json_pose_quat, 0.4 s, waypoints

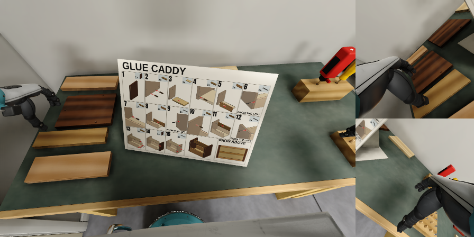R 271 -506 929, 0 0 -100, 100 0 0, 96, tips 15 -12 123, 21 106 124, 4 106 125. L 462 353 946, 0 0 -100, -100 1 0, 74, tips 15 -2 124, 21 -91 126, 4 -91 125. Base. Head -5 55. Camera 153 -6 1317, 57 -5 -82, -9 -100 0
{"right": {"position": [0.271, -0.506, 0.929], "rotation": [0.001, 0.707, 0.707, 0.000], "gripper": 0.096, "thumb": [0.015, -0.012, 0.123], "index": [0.021, 0.106, 0.124], "middle": [0.004, 0.106, 0.125]}, "left": {"position": [0.462, 0.353, 0.946], "rotation": [0.001, -0.704, 0.710, -0.001], "gripper": 0.074, "thumb": [0.015, -0.002, 0.124], "index": [0.021, -0.091, 0.126], "middle": [0.004, -0.091, 0.125]}, "base": [0.000, 0.000, 0.000], "head": [-0.086, 0.959]}

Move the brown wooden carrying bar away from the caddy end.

{"left": {"position": [0.457, 0.357, 0.876], "rotation": [0.000, -0.707, 0.707, 0.000], "gripper": 0.064, "thumb": [0.015, -0.008, 0.124], "index": [0.021, -0.089, 0.126], "middle": [0.004, -0.089, 0.125]}, "head": [-0.084, 0.959]}
